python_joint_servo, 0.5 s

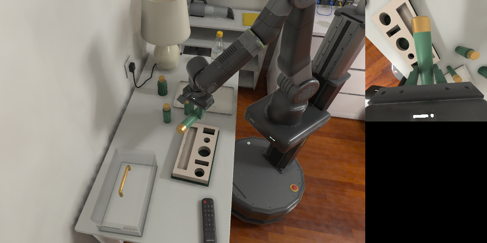R joints 14 29 103 0 49 -31, 433 -163 167, 0 0 -100, 29 -96 0, 37. Torso joints 445. Base. Camera 866 370 945, -36 -52 -77, -83 56 1
arm.servo_j([0.250, 0.503, 1.790, -0.004, 0.849, -0.546])
arm.gripper.move(0.037)
torso.move(0.445)
base.move(0.000, 0.000, 0.000)

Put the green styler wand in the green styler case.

arm.servo_j([0.146, 0.583, 1.712, -0.002, 0.848, -0.753])
arm.gripper.move(0.000)
